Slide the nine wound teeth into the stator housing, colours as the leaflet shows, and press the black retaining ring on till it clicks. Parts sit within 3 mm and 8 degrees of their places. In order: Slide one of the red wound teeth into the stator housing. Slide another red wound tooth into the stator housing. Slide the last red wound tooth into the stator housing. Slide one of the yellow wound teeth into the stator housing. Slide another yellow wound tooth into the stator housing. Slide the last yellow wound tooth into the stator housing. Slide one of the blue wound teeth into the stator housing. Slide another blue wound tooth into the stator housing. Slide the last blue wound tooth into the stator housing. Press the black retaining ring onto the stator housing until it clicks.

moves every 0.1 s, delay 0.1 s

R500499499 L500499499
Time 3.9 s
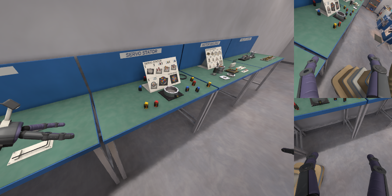C536 R648593293491574567599501511126t500426646i500574647e623497248 L427573301565558549574465443126t500575646i500426647e357538216 E499537

R500496499e501495492 L500496499e500494500
R500489499e502485479 L500489499e501481498
R499480499e502477472 L499480498e502470497
R499474498e501473471 L499474498e502466498
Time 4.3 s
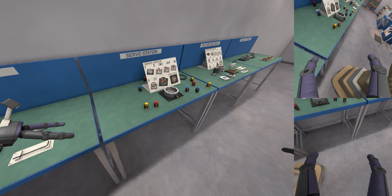C536 R648593293491574567599501511126t500426646i500574647e623497244 L427573301565558549574465443126t500575646i500426647e357537215 E499537

R500472499e500474474 L499473499e502467499
R500475500e501477478 L500476500e501469499
R499481499e504482482 L500482500e501470499
R499489499e506489485 L500489499e502474499
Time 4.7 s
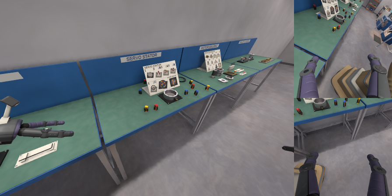C536 R648591294491574567599501511126t500426646i500574647e624495234 L427572302565558549574465443126t500575646i500426647e358532216 E499537

Re504496490 Le501486499
hold
L499499499
hold
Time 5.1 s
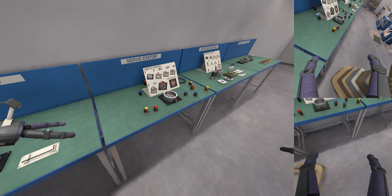C536 R648593294491574566599501511126t500426646i500574647e625495230 L427574302565558549574465443126t500575646i500426647e358528216 E499537

Rt500502500i500498500 Lt500498500i500503500
R500504496500504503500t500512500i500488500 L500499501500499499500t500488500i500512500
R501513493500510506500 L500499504499497498500t500488500i500512500
R497528491498517512500t500510499i500490499 L500500510497494496500t500490500i500511500
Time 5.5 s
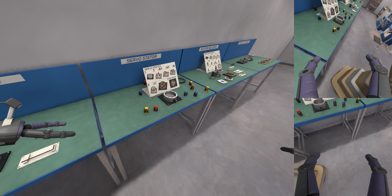C536 R648595293492574567600504507116t500434647i500566647e626496230 L427574303565558549575464444116t500567647i500434647e358529216 E499537

R490541490496523518500t500507499i500490499 L501500515495492496500t500493500i500511500
R477549493494524522500t500506500i500489500 L502500518494492497500t500495500i500511500
R465551499492522522500t500505500i500488500 L503499520494493499500t500495500i500511500
R453546505491517520500t500506500i500488500 L503499520495493502500t500494500i500511500
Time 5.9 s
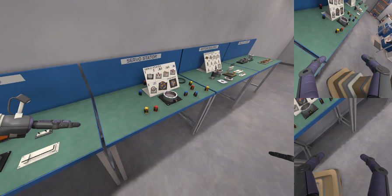C536 R642613290492576564593529476093t500443646i500553647e632505229 L427574309563559552578457455093t500557646i500448647e357533222 E499537

R445539510490512518500t500507500i500488500 L502499520496493505500t500493500i500511500
R441530514490507515500t500508500i500488500 L501497519497493508500t500492500i500511500
R441521516490502511500t500508500i500488500 L500496519498493511500t500492500i500512500
R443511517491498506500t500508500i500488500 L498495519500492514500t500492500i500512500e515506554
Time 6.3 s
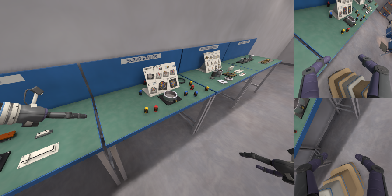C536 R619629295483582555578545457070t500452646i500538647e638519233 L428574318553566554585460465071t500548646i500461647e357544239 E499537

R447502519492495501500t500508500i500490500 L496493520502491517500t500492500i500511500e516488548
R460493519495493495500t500510500i500495500 L494490519505491518500t500492500i500506500
R469487520497492491500t500512500i500496500 L492489517507490519500t500489500i500504500
R481480520500493487500t500512500 L491489514507490517500t500488500
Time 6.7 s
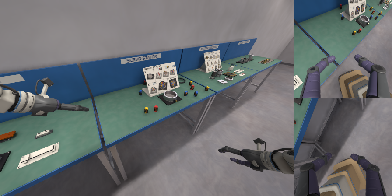C536 R599630303480586546582541459048t500464646i500528647e641532236 L426572327531573561595482474049t500538647i500472647e363542258 E499537

R492473521503494484500t500506499i500488497e495573512 L492490510506491513500t500497499i500507498
R500470523505494482500t500504500i500499500 L494492506505494508500t500488496i500521493
R502470522506494483500 L496495503503497505500t500497500i500499500
R504474517506496486500e492508529 Li500493502
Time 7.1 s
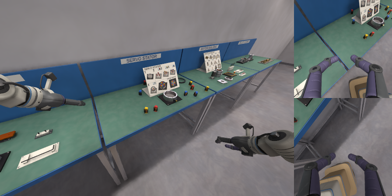C536 R596619313494587549592524468033t500473646i500522646e639556241 L422568331512571569599499484024t500525644i500485643e367528263 E499537

R506475514506497488500e497483523
R507475513506498488500e499472522
R507476513506498489500i500501500e498472519
R509478514507498488500e497475517
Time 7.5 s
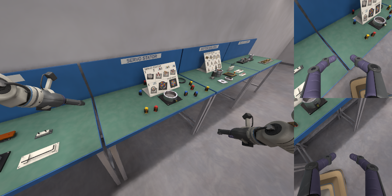C536 R599609319507582557596510474035t500474646i500525647e638554251 L422568331511571570599500485036t500527646i500474647e368527263 E499537

R509485513508498489500e496482512
R505504508506499492500e498493506 Le500499499
R502522503e500503500
R501526499
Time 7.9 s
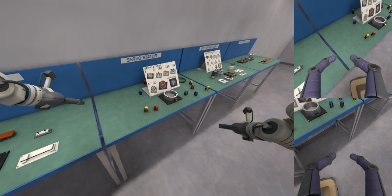C536 R602607324516575564597500476036t500474646i500526647e637546255 L422568331511571570599500484036t500527646i500474647e368526263 E499537

R501521498
R500510498
hold
hold
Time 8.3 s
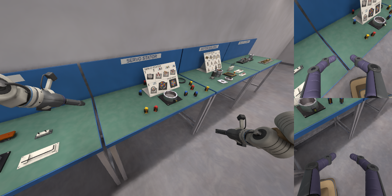C536 R602615324516575564597500476036t500474646i500526647e637548254 L422568331511571570599500484036t500527646i500474647e368526263 E499537

hold
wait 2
R499498498 L500498498
hold
R499497498 L500498498
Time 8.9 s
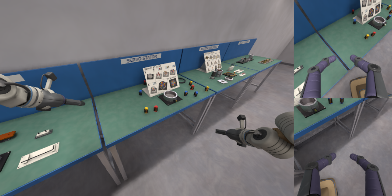C536 R602615324516575564597500476036t500474646i500526647e638549254 L422568331511571570599500484036t500527646i500474647e368526263 E499537

hold
hold
hold
B501500500
B504498500
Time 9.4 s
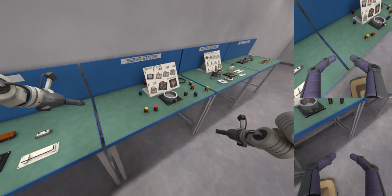C536 R602614324516575564597500476036t500474646i500526647e638548254 L422568331511571570599500484036t500527646i500474647e368526263 E499537

B508496500
B512494500
B516492499
B520490499
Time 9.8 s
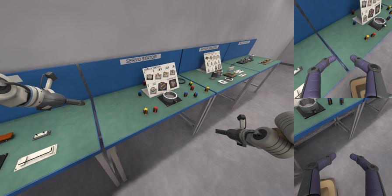C536 R602614324516575564597500476036t500474646i500526647e637548254 L422568331511571570599500484036t500527646i500474647e368526263 E499537

B524488499
L500498498 B528486500
B532485499
B535483499
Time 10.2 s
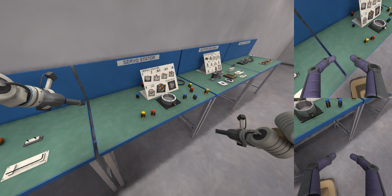C536 R602614324516575564597500476036t500474646i500526647e637548253 L422568331511571569599500484036t500527646i500474647e367526262 E499537

R500499499 B539481499
B541480499
B544479499
B546478499
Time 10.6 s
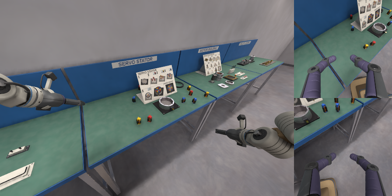C536 R602614324516575564597500476036t500474646i500526647e637548252 L422568331511571569599500484036t500527646i500474647e367526261 E499537

B549476499
B549476498
B550475498
B553474499
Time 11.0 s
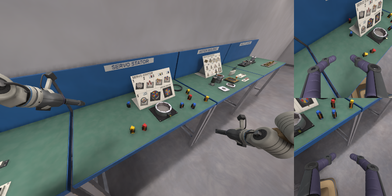C536 R602614324516575564597500476036t500474646i500526647e636548251 L422568331511571569599500484036t500527646i500474647e367526260 E499537

B553474499
B553474499
B552475498
B553475498
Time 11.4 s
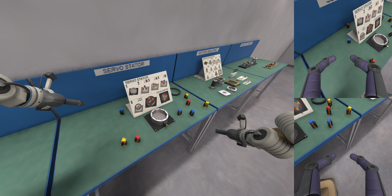C536 R602614324516575564597500476036t500474646i500526647e637548254 L422568331511571569599500484036t500527646i500474647e368526263 E499537

B552475499
B551475499
B549476499
B547477499
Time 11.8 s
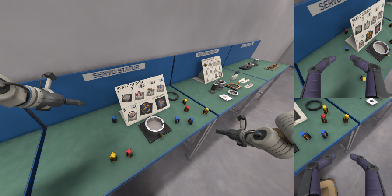C536 R602614324516575564597500476036t500474646i500526647e636548251 L422568331511571570599500484036t500527646i500474647e367526260 E499537

B544478499
B543479499
B540481499
B536483499
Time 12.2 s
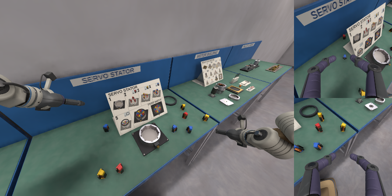C536 R602614324516575564597500476036t500474646i500526647e638548254 L422568331511571570599500484036t500527646i500474647e368526263 E499537

B533484499
B529485499
B526487499
B522489499
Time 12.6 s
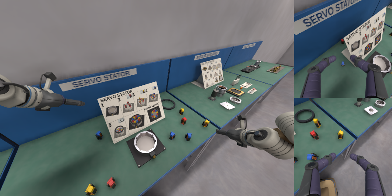C536 R602614324516575564597500476036t500474646i500526647e638548253 L422568331511571569599500484036t500527646i500474647e368526262 E499537

B517492499
B513494500
B510495500
hold
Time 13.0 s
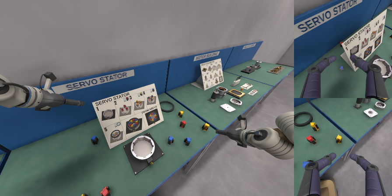C536 R602614324516575564597500476036t500474646i500526647e637548253 L422568331511571570599500484036t500527646i500474647e367526262 E499537

hold
hold
hold
hold
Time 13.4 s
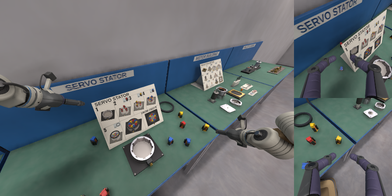C536 R602614324516575564597500476036t500474646i500526647e638548254 L422568331511571570599500484036t500527646i500474647e368526263 E499537

hold
R489502507499503501500
R476505514498507501500e473500555
R466507521496512502500e454484577
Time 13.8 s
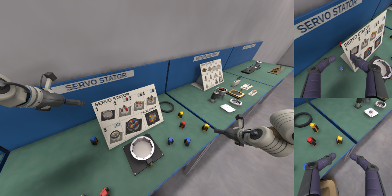C536 R599615326516576563596501474036t500474646i500526647e636549257 L422568331511571570599500484036t500527646i500474647e368526263 E499537

R466505524494517501500e439466579
R467503526493521501500e429463569
R459504530493525502500e417469559
R453510532492528504500e409479547
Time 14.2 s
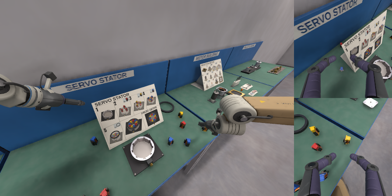C536 R586619336528582551587500451036t500474646i500526647e615539286 L422568331511571570599500485036t500527646i500474647e368526262 E499537

R451510535493528505500e409486532
R451510536494527506500e408497520
R457510532496522506500e422514510
R466511526497516506500e436524502
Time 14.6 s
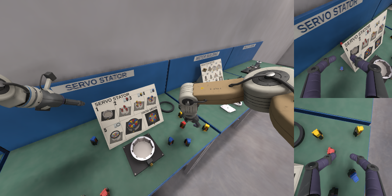C536 R567624350538588529561499421036t500474646i500526647e578533300 L422568331511571570599500485036t500527646i500474647e368526262 E499537

R483514516499509504500
R497514508
R503508503
hold
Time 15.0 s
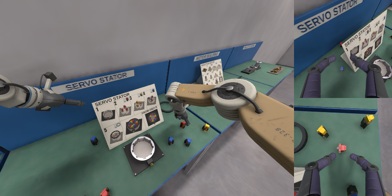C536 R560630357537590522552500414036t500474646i500526647e560542301 L422568330511571570599500484036t500527646i500474647e369526262 E499537

hold
R502499498
hold
R503500499
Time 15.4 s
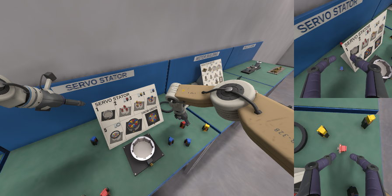C536 R560630357537590523552500415036t500474646i500526647e560542301 L422568331511571570599500484036t500527646i500474647e368526262 E499537

R508506503
R512511507
R512514507
R509513504
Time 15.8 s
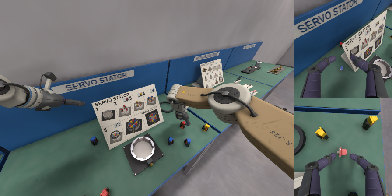C536 R563633359537590523552500415036t500474646i500526647e560545301 L422568331511571570599500484036t500527646i500474647e368526262 E499537

R506512501
R504509500
R502504499
R502501498
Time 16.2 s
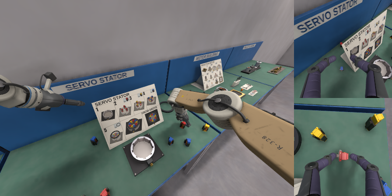C536 R565639361537590523552500415036t500474646i500526647e558551300 L422568330511571570599500484036t500527646i500474647e368526262 E499537

hold
hold
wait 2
R503498497
R504498496
